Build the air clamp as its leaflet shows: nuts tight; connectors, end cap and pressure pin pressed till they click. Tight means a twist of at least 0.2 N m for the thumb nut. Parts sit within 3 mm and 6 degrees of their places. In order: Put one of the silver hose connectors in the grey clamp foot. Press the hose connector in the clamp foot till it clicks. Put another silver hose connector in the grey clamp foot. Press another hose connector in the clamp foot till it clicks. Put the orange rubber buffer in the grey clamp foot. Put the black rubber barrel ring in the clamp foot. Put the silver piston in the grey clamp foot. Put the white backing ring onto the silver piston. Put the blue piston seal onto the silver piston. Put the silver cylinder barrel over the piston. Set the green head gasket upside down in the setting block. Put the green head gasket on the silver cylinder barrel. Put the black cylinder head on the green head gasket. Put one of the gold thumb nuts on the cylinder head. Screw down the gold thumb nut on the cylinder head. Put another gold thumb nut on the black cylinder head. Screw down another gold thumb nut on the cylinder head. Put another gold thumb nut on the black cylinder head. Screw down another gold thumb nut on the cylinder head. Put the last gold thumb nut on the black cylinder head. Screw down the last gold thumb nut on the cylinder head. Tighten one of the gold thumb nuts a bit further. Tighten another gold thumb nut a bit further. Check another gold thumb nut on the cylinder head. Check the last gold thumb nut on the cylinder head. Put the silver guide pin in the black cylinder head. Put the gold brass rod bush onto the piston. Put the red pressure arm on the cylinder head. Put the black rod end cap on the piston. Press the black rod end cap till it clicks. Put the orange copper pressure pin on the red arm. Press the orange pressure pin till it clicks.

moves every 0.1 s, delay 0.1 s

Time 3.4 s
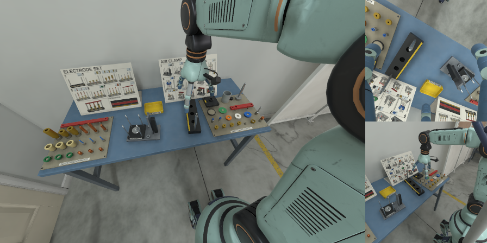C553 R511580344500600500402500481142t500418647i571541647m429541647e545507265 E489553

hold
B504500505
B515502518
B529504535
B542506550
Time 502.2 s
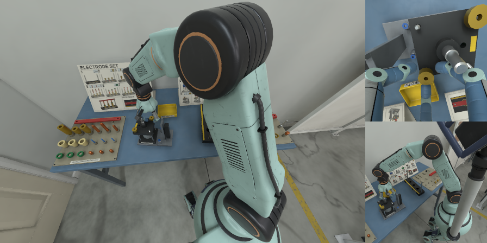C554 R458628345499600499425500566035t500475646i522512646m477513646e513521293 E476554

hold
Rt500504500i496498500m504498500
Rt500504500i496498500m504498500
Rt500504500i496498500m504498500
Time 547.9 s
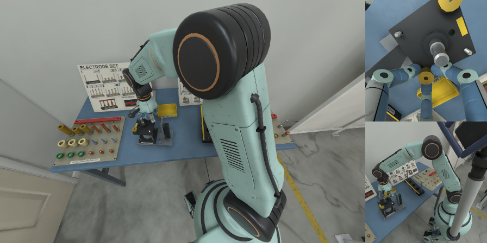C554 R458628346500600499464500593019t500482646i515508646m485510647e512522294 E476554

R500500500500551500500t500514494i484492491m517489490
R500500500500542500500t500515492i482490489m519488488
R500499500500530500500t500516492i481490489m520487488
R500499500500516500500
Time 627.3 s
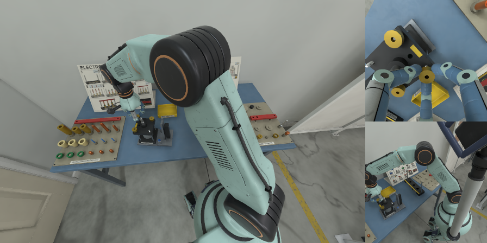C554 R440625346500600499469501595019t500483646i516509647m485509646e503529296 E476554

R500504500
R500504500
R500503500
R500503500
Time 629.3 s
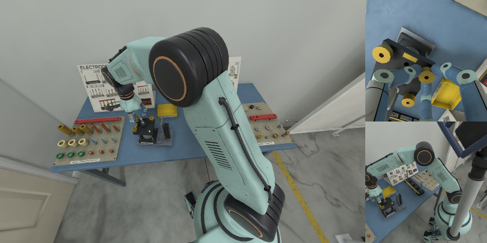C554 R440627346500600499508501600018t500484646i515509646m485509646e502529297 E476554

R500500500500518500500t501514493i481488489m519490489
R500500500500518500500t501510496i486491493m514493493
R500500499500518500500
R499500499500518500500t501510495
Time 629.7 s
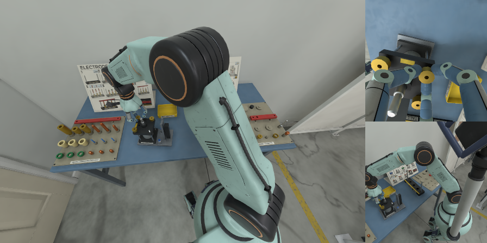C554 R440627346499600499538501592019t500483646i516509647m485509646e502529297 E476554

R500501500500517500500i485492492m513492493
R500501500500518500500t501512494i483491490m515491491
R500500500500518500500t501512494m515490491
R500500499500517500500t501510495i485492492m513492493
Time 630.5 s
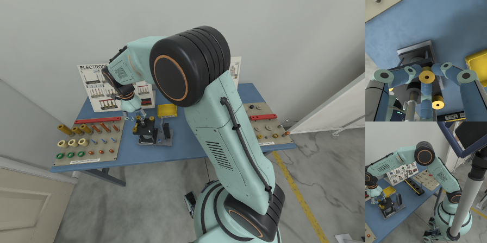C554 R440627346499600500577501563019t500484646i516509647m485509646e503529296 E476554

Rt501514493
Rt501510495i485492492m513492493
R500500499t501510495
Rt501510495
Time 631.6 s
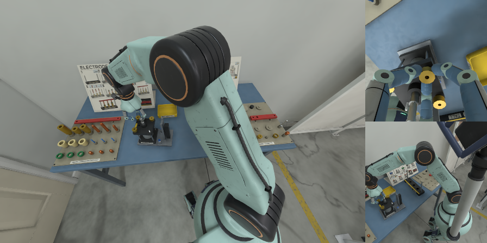C554 R440627346499600500579501562018t500484646i516509647m485509646e503529296 E476554

hold
hold
hold
hold
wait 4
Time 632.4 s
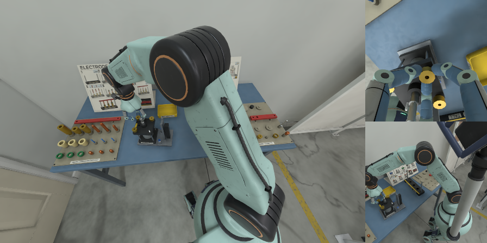C554 R440627346499600500579501562018t500484646i516509647m485509646e503529296 E476554

hold
hold
hold
hold
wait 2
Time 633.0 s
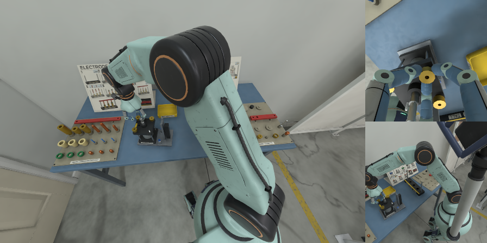C554 R440627346499600500579501562018t500484646i516509647m485509646e503529296 E476554

hold
hold
hold
hold
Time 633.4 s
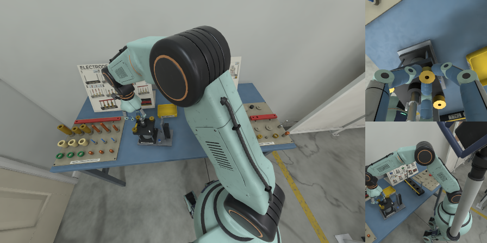C554 R440627346499600500579501562018t500484646i516509647m485509646e503529296 E476554

hold
hold
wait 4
Rt501508496i487494494m510493494
Rt500501500i499499500m501499500
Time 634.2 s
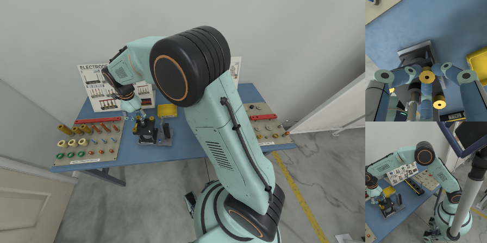C554 R440627346499600500579501562018t500484646i516509647m485509646e503529296 E476554

Rt500498500i502501500m498501500
Rt500496500i503502500m497502500
Rt500493500i505503500m494503500
Rt500493500i505503499m494503500
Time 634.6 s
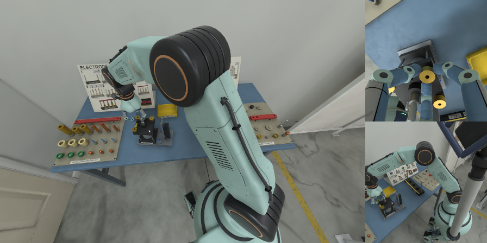C554 R440627346499600500579501562024t500481646i518511647m483511646e503529296 E476554

Rm496502500
Ri501501499
R500500500500497500500
R500500500500490500500
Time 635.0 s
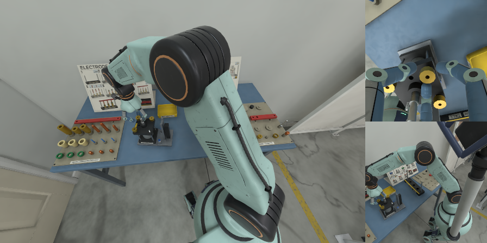C554 R440627346499600500579501562035t500475646i523513646m478513646e503529296 E476554

R499501500500484500500
R500501500500482500500
R500500500500482500500
R501500501501482500500
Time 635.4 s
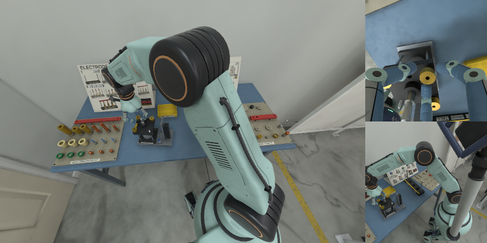C554 R440628346499600500564501577035t500475646i522513646m478513646e502529296 E476554

R500501501501482500500
R500501500500482499500
R500500500500482499500
R500500500500482500500
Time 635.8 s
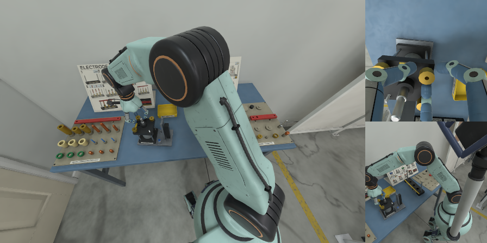C554 R440628346500600500541500591035t500475646i522513646m478513646e502529296 E476554

R500501500500482500500
R500501500500483500500
R499500500500483500500
R500500500500482500500
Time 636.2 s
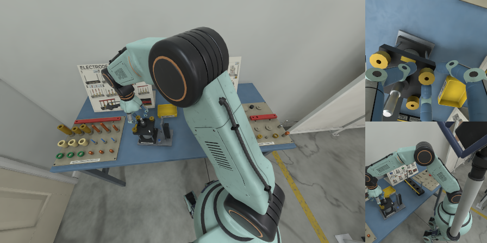C554 R440628346500600500511500599035t500475646i522513646m478513646e502529297 E476554

R500500500500482500500
R500500500500482500500
R500500500500482499500
R500500500500483499500
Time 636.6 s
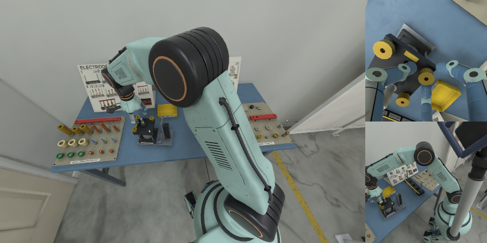C554 R440628346500600500487500599035t500475646i522513646m478513646e502529296 E476554

R500500500500486500500
R500500500500493500500
R500500500500498500500
hold
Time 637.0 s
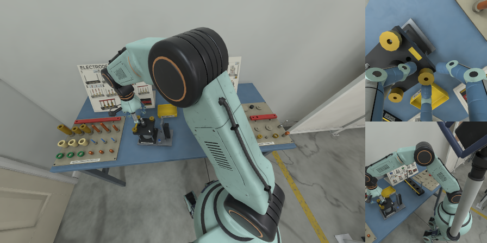C554 R440628346500600500468500595035t500475646i522513646m478513646e502529297 E476554

hold
Rt500504500i497498500m503498500
hold
Rt500504500m503498500
Rt500504500i497498500m503498500
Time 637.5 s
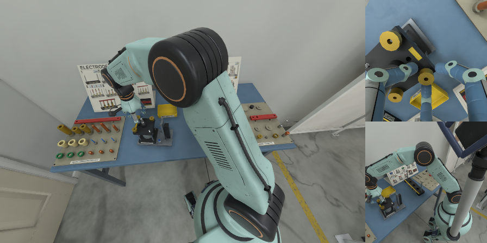C554 R440628346500600500467500595030t500478646i520512646m480512646e502529297 E476554

Rt500504500i497498500m503498500
Rt500504500i497498500m503498500
Rt500504500i497498500m501499500
Rt500499500i497498500m499500500
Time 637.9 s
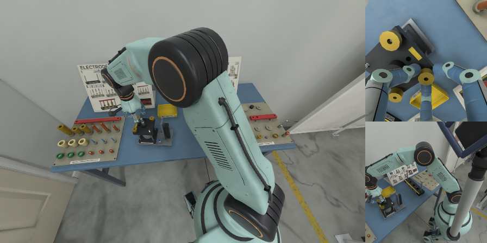C554 R440628346500600500467500595023t500482646i517510646m482511646e502529297 E476554

Ri497498500
Rt500504498i497498498m504497498
R500500500500506500500t500511496i490494494m512493494
R500500500500519500500t500513495i487492493m515491493
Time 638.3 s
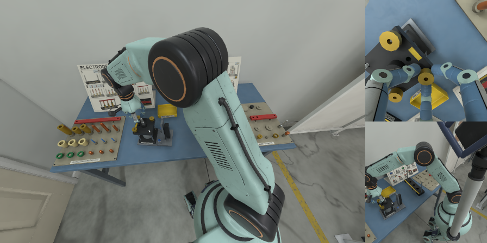C554 R440628346500600500469500595021t500482646i515509646m482510646e502529297 E476554

R500500501500533500500i487493493
R500500501500545500500
R500500500500551500500t500512494i485493492m514490492
R500500500500552500500t500514493i483492491m516489491
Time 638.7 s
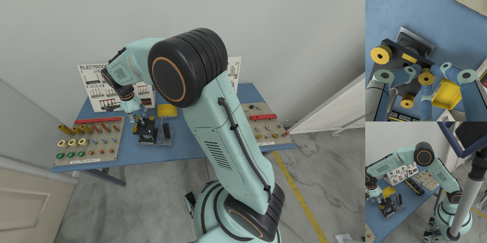C554 R440628346500600500513500599019t500484646i515508646m484510646e502529297 E476554

R501500500500548500500t500515492i481491489m518488489
R501500500501537500500
R501499500501524500500
R501499500500511500500
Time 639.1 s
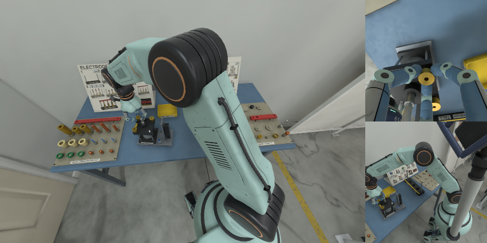C554 R440628346500600500573500568018t500484646i515508646m485510646e502529297 E476554

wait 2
Rt500512494i484493492m514490492
Rt500505498i494497497m506496497
R500499499t500499500i501500500m499500500
Rt500497500i502502500m497501500
R500500500t500495500i503502500m496502500
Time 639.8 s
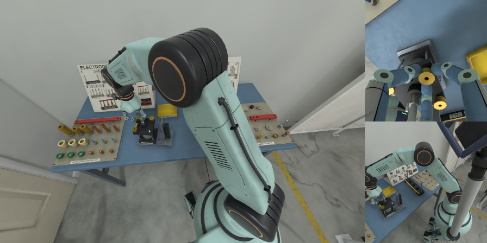C554 R440628346500600500580500560022t500482646i517509646m484511646e502529297 E476554

Rt500492500i505504500m494503500
R500500500t500494500m496502500
hold
R500500500500498500500
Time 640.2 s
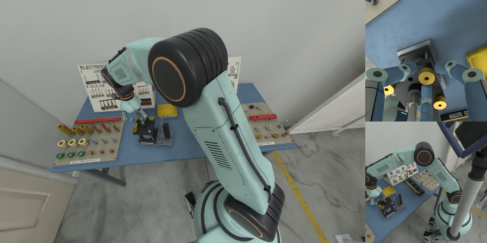C554 R440628346500600500580500561034t500475646i522512646m478513646e502529297 E476554

R500500500500479500500
R500500500500458500500
R500500500500447500500
R501500500500445500500
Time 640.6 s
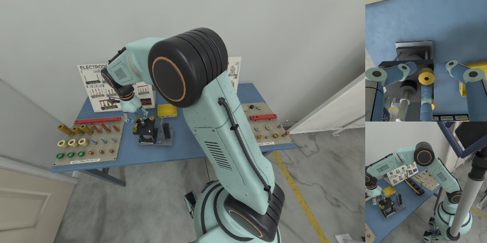C554 R440628346500600500538500592035t500474646i522513646m478513646e502529297 E476554

R501500500500445500500
R501500500500448500500
R500500500500467500500
R500500500500487500500
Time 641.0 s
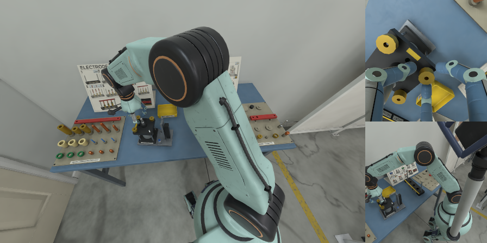C554 R440628346500600501470499595035t500474646i522513646m478513646e502529296 E476554

hold
hold
Rt500504500i497498500m502498500
hold
Rt500504500i496498500m503498500
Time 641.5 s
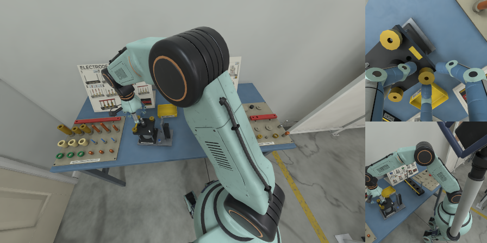C554 R440628346500600501467499594034t500475646i522513646m478513646e502529296 E476554

Rt500504500i496498500m503498500
Rt500504500i496498500
Rt500504500i496498500m503498500
Rt500504500i496498500
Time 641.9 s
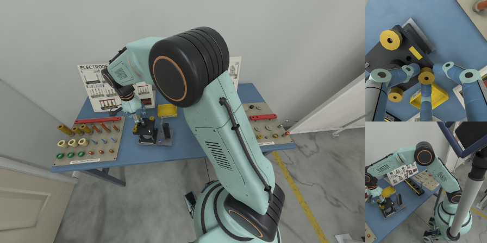C554 R440628346500600501467499595024t500481646i517510646m482511646e502529296 E476554

Rt500499500i501500500m503498501
Rt500503499i496497498m503498499
Rt500509495i488493493m511494494
Rt500512494i484491492m513492492
Rt500511495m512493493
R500500500500502500500i486492493
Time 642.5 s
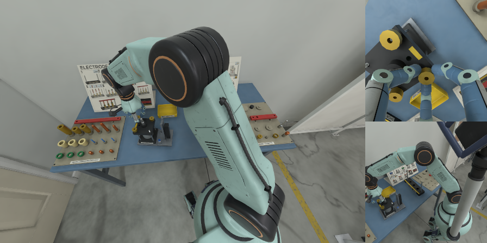C554 R440628346500600500467500595019t500483646i516509646m484509646e502529296 E476554

R500500500500513500500
R500499500500526500500
R500499500500539500500
R500499500500548500500
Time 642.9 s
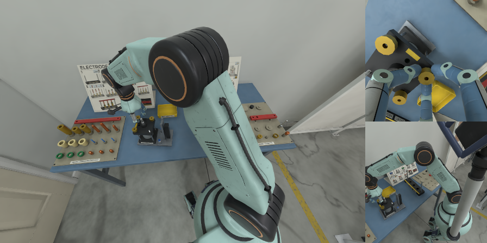C554 R440628346500600500487500599019t500483646i516509646m485510646e502529296 E476554

R500499500500552500500t500512494i484492491m513491492
R500499500500552500500t500513494i482491490m515490491
R500499500500542500500t500515493i480490489m517489490
R500499499500531500500
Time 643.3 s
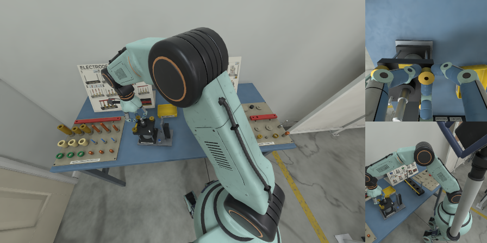C554 R440628346500600500559500581019t500483646i516508646m485509645e502529297 E476554

R500499499500518500500t500513494i482491490m514490491
Rt500510496i486493493m510492494
hold
hold
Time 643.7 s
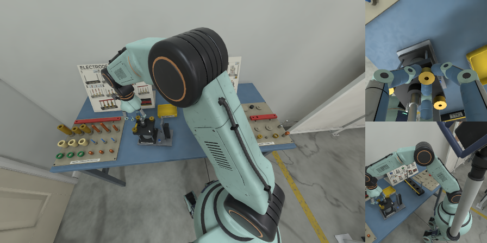C554 R440628346500600500580500560019t500483646i516509646m485510645e502529296 E476554

Rt500510495
Rt500506497i492496496m506495497
Rt500501500i499500500m501500500
Rt500498500i502501500m498501500
Rt500496500i503502500m497502500
Rt500493500i505503500m494503500
Rt500493500m495502500
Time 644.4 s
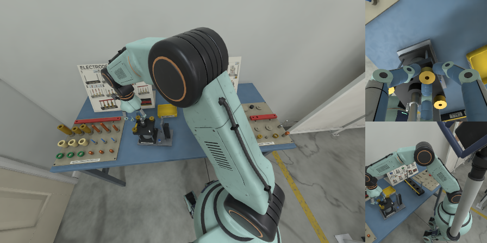C554 R440628346500600500580500560024t500481646i519510647m483511646e502529297 E476554

Rt500496500
hold
R500500500500490500500m499500501
R500500500500468500500
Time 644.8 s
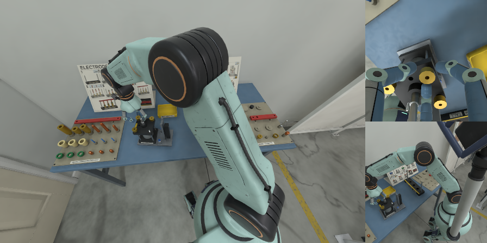C554 R440628346500600500579500562035t500475646i523512647m478513646e502529297 E476554

R500500500500451500500
R500500500500446500500
R500500500500445500500
R500500500500445500500
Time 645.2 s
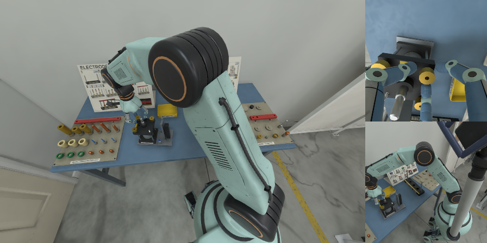C554 R440628346500600500519500598035t500475646i523513647m478513647e502529296 E476554

R500500500500456500500
R500500500500477500500
hold
hold
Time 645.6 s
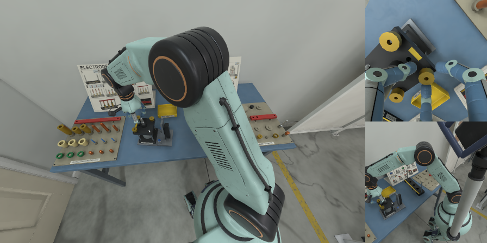C554 R440628346500600501467499595035t500475646i523513647m478513647e502529296 E476554

hold
hold
Rt500505500i495497500m505497500
hold
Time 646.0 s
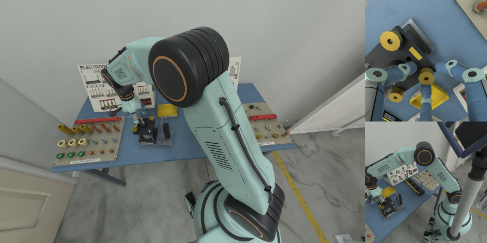C554 R440628346500600500468500595033t500476646i522512647m479513647e502529296 E476554

Rt500505500i494497499m505497499
Rt500505500i494497499m505497499
Rt500505500i495498500m501499500
Rt500505500i500501500
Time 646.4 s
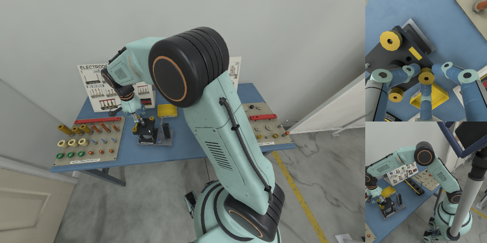C554 R440628346500600500468500595022t500481647i516509647m482510647e502529296 E476554

R500500500t500504498i494497497m507496497
Rt500509495i487492492m515491492
Rt500514492i480488488m522487487
Rt500515492i480489488
hold
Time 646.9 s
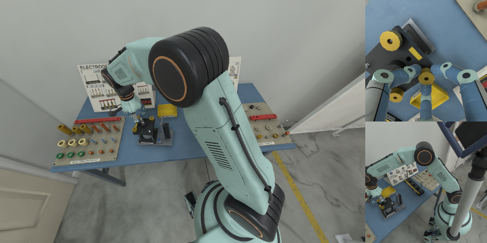C554 R440628346500600500468500595019t500483646i515508646m483510646e502529296 E476554

Ri481491489
R500499500500504500500
R500499500500516500500
R500499500500530500500
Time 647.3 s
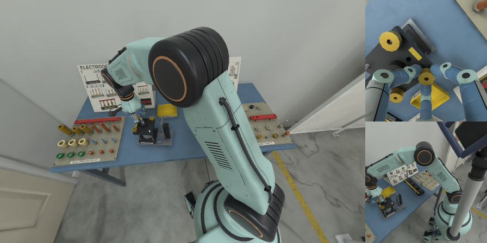C554 R440628346500600500473500596019t500484646i515507646m484510646e502529296 E476554

R500500500500542500500
R500500501500550500500
R500500500500553500500i479493489
R500500500500549500500
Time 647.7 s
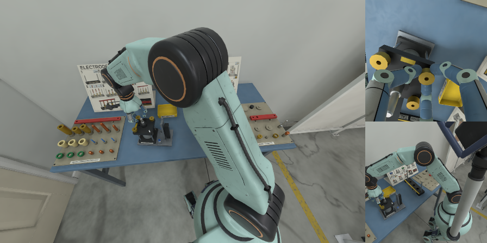C554 R440628346500600500538500592018t500484646i516506646m484510646e502529297 E476554

R500500500500539500500
R500500500500528500500
R500500500500514500500
Rt500513493i478494488
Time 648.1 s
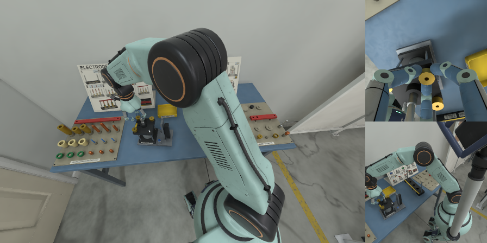C554 R440628346501600500578500563018t500484646i516507646m484510646e502529297 E476554

hold
hold
hold
hold
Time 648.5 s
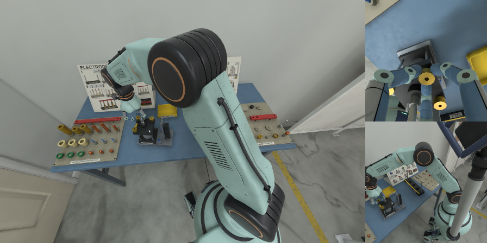C554 R440628346501600500580500560018t500484645i515507646m484510646e502529297 E476554

Rt500507496i488496494m512493494
Rt500501500i499500500m501499500
Rt500498500i501501500m498501500
Rt500496500i503502500m497502500
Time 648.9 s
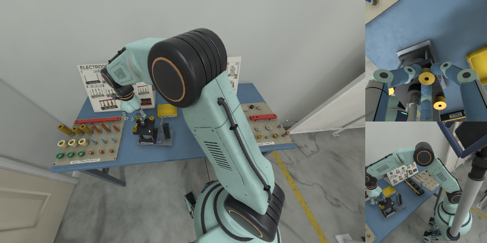C554 R440628346501600500580500560021t500483646i517508646m483510647e502529297 E476554

Rt500494500i505504500m495503500
Rt500493500i505505500m495502500
Rm497501500
Rt500498501
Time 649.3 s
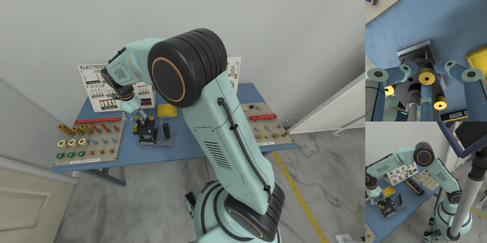C554 R440628346501600500580500560033t500476646i522512646m478513647e502529297 E476554

R500500500500490500500
R500500500500468500500
R500500500500451500500
R500500500500445500500
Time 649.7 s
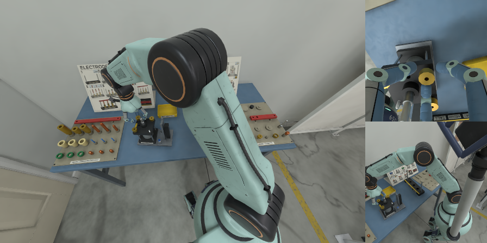C554 R440628346500600500548500588035t500475647i523513646m478513647e502529297 E476554

R500500500500445500500
R500500501500445500500
R501499501499456500500
R501500500499478500500
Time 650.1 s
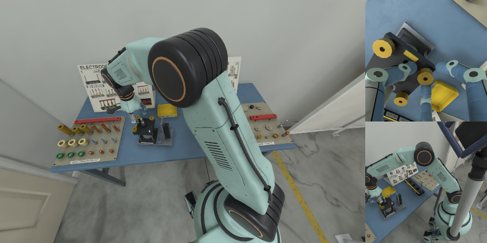C554 R440628346500600500479500598035t500475647i523513646m478513647e502529297 E476554

R500500500500494500500
hold
hold
hold
